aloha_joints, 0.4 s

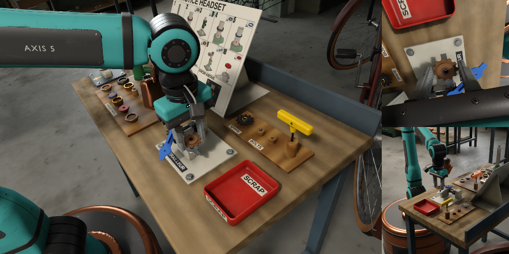R joints -1 -16 122 0 74 -111, 480 8 894, 0 1 -100, -93 -37 0, 45. Camera 444 -429 1291, 7 77 -64, 96 -22 -15
[-0.015, -0.283, 2.128, 0.007, 1.293, -1.936, 0.41]

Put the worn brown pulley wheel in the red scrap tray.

[0.148, -0.193, 2.067, 0.005, 1.266, -2.265, 0.32]
